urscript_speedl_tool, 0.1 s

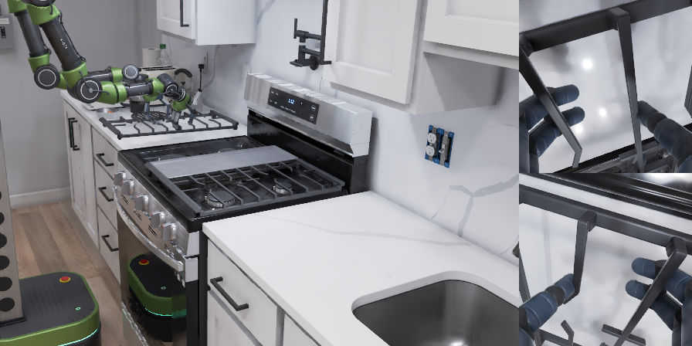R -304 659 2434, 3 95 30, -67 24 -70, 46, tips 0 -34 145, 12 33 145, -12 26 145. L -424 659 2528, 28 95 -14, 95 -25 19, 47, tips 0 34 145, 12 -33 145, -12 -27 146. Base. Camera 725, 1 34 94, 100 -3 0

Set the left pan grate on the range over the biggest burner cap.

speedl(in_tool([0.004, 0.003, -0.002, 0.00, 0.00, 0.00]), a=5) # right
rq_move(192) # right
set_thumb([0.000, 0.000, 0.000]) # right
set_index([0.000, 0.000, 0.000]) # right
set_middle([0.000, 0.000, 0.000]) # right
speedl(in_tool([-0.006, 0.001, 0.000, 0.00, 0.00, 0.00]), a=5) # left
rq_move(190) # left
set_thumb([0.000, 0.000, 0.000]) # left
set_index([0.000, 0.000, 0.000]) # left
set_middle([0.000, 0.000, 0.000]) # left
set_base([-0.016, -0.252, 0.01])
